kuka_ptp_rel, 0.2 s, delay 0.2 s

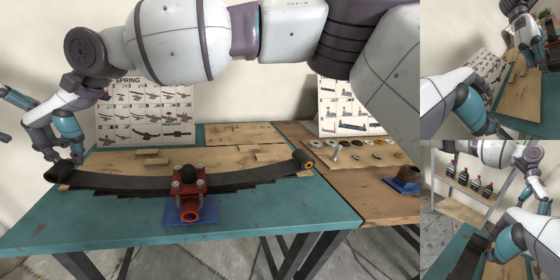R joints 150 8 -100 93 126 -44 -13, 603 310 155, -9 5 -100, 1 100 5, 7, tips 21 39 155, 24 80 155, 9 54 93. L joints -23 97 74 94 128 -63 -43, 711 492 186, 17 -20 -97, -63 73 -26, 57, tips 21 -19 153, 30 -97 155, 6 -96 155. Torso joints 269. Base. Head -4 31. Camera 270 -7 391, 85 -6 -52, -7 -100 0

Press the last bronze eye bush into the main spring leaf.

R: PTP_REL {A1 -0.08, A2 0.07, A3 0.07, A4 -0.10, A5 -0.01, A6 -0.12, A7 -0.13}
R: GRIP(0.0)
R: SET_thumb({thumb_x 0.1, thumb_y -1.8, thumb_z 0.8})
R: SET_index({index_x 0.0, index_y 1.1, index_z 0.1})
R: SET_middle({middle_x -0.8, middle_y 1.2, middle_z 3.9})
L: PTP_REL {A1 0.05, A2 -0.03, A3 0.02, A4 0.09, A5 -0.06, A6 -0.01, A7 0.08}
L: GRIP(56.7)
